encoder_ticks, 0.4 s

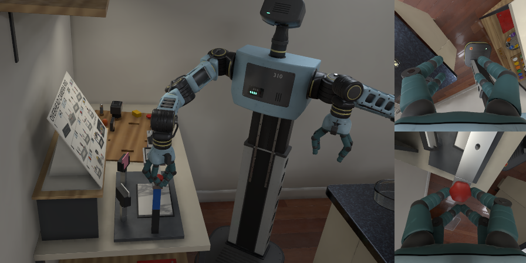R joints 73 12 -54 44 -125 98 55, 625 -167 254, 0 0 -100, -86 51 0, 31, tips 19 -23 130, 19 24 130, -19 6 130, -19 -4 131. L joints 83 79 -61 126 -78 108 -41, 361 301 400, 0 0 -100, 0 -100 0, 60, tips 19 38 131, 19 -38 131, -19 -37 131, -19 38 131. Torso joints 827. Base. Camera 1510 353 978, -81 -37 -46, -46 89 9
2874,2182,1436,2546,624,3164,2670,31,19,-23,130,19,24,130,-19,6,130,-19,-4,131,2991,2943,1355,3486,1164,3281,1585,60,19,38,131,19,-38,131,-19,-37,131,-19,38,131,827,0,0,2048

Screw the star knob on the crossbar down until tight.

2879,2171,1451,2516,604,3160,2888,16,18,-9,126,18,2,122,-19,-16,118,-19,16,118,2991,2944,1355,3487,1165,3280,1585,60,19,39,131,19,-37,131,-19,-38,131,-19,38,131,827,0,0,2048
